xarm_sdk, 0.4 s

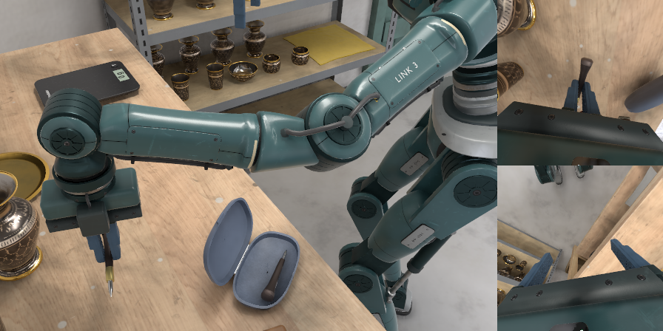R 442 36 211, 0 0 -100, 0 100 0, 110. L 487 609 94, 2 1 -100, -87 -49 -2, 9. Camera 183 968 594, 21 -74 -64, -97 -26 -1
right.set_servo_cartesian([442.4, 35.6, 211.4, 180.0, 0.0, -180.0])
right.set_gripper_position(850)
left.set_servo_cartesian([486.7, 608.9, 94.1, -179.1, -0.2, -60.5])
left.set_gripper_position(73)

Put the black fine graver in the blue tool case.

left.set_servo_cartesian([433.1, 583.4, 146.6, -177.4, -0.2, -70.9])
left.set_gripper_position(0)
